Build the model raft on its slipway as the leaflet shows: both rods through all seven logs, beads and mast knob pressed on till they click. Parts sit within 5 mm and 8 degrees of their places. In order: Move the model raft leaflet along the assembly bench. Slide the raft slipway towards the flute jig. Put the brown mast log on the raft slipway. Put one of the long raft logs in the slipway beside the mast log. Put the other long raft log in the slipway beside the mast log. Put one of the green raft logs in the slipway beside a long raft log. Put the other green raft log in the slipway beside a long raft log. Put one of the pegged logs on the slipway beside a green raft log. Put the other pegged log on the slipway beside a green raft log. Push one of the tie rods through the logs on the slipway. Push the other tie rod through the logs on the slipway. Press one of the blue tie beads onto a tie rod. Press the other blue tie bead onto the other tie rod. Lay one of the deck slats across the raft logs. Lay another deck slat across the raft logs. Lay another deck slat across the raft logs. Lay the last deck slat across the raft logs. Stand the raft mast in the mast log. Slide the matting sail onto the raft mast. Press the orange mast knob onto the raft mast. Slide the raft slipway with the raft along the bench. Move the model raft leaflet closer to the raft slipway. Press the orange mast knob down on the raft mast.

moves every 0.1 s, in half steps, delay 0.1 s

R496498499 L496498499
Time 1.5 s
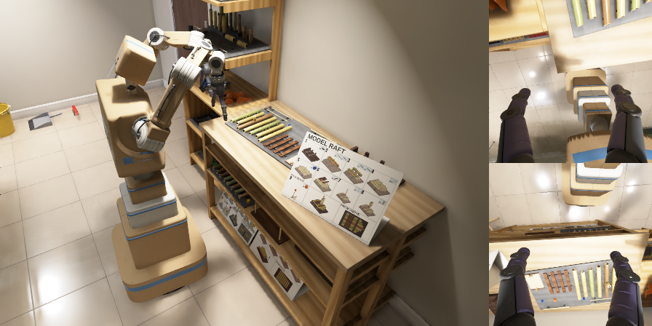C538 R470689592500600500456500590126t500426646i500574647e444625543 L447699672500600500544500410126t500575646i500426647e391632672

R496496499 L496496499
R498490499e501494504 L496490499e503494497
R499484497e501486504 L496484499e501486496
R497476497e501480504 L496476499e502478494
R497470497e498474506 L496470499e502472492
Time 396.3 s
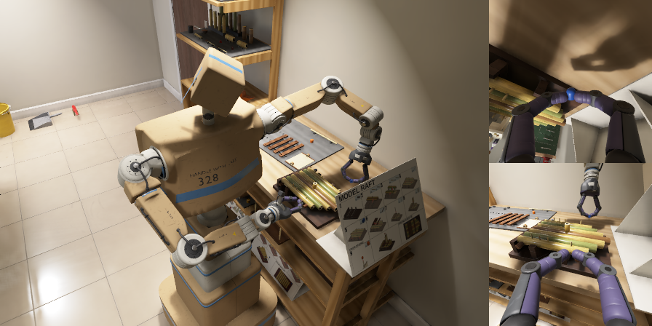C538 R551733488567524570573500431003t500490646i500510646e458708407 L616740526472592473588514455007t500513630i500489631e589649564

L485494491502542504500
L485492491502542504500
L484492493504540504500
L486494493502536504500
L487500491502530504500
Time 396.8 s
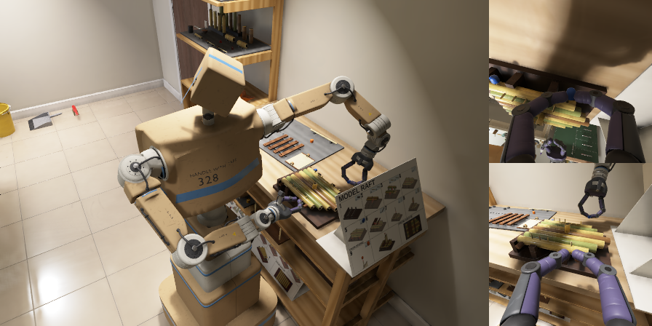C538 R551733488567524570573500431003t500490646i500510646e458708407 L612739524461591487567519428007t500513630i500489631e592643551

L485506491502524502500
L481514491500514502500
L480520493500506500500
L480524493500502500500
L483522491
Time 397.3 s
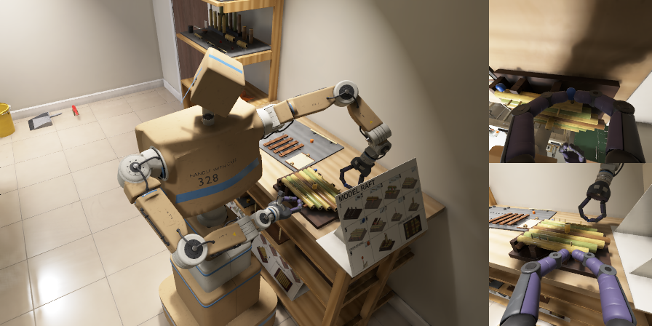C538 R551733488567524571573500431003t500490646i500510646e458708407 L609743522457590496552521417007t500513630i500489631e593644543

L486512495
hold
L498496500
hold
R498500502
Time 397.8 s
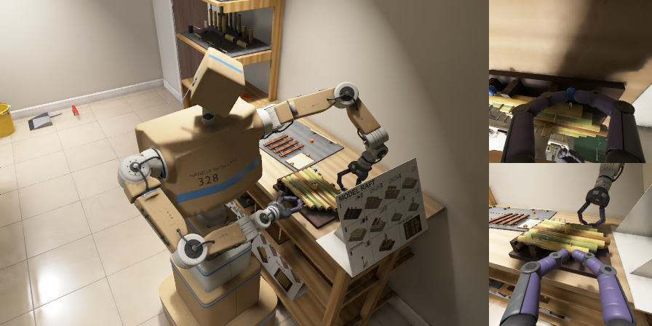C538 R551733488567524571573500431003t500490646i500510646e458708407 L607747521457590496552521417007t500513630i500489631e594645544

R502512504 Lt500498500i500505497
R506526506
R508536507
R508538507e511508523 Lt500496499i500506497
R506532506
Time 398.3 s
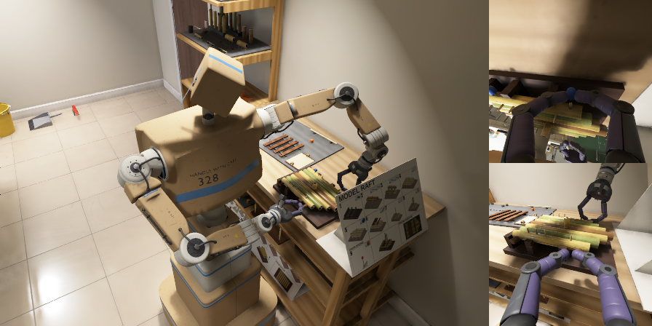C538 R553740490567524571573500431003t500490646i500510646e459710411 L607746521457590496552521417007t500513631i500490630e594645543

R506526506498502500500
R506514506
R506504506
R504498504
hold
